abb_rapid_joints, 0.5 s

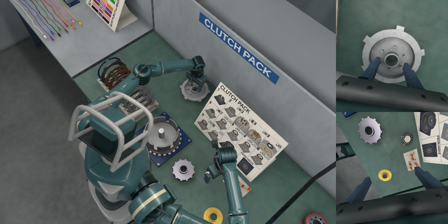R joints 108 64 -89 125 -74 100 -24, 349 -248 1100, 0 -1 -100, 100 -7 0, 110. L joints 83 22 -96 40 -87 80 -149, 628 249 907, -1 -1 -100, -21 98 -1, 58. Torso joints 430. Base. Camera -36 -442 2328, 27 40 -88, 82 -58 -1
T_ROB_R: MoveAbsJ [108.0,64.2,-88.9,125.0,-73.6,99.8,-24.0], vmax, fine, tool0;
T_ROB_R: g_MoveTo 110.0;
T_ROB_L: MoveAbsJ [83.3,21.6,-96.2,40.0,-86.9,79.8,-149.3], vmax, fine, tool0;
T_ROB_L: g_MoveTo 57.8;
Set_torso [430.4];
Set_base [0.0,0.0,0.0];

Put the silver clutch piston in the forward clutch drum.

T_ROB_R: MoveAbsJ [108.0,64.2,-88.9,125.0,-73.6,99.8,-24.1], vmax, fine, tool0;
T_ROB_L: MoveAbsJ [81.9,20.6,-96.3,38.1,-87.1,78.4,-150.1], vmax, fine, tool0;
Set_base [0.0,0.1,0.0];
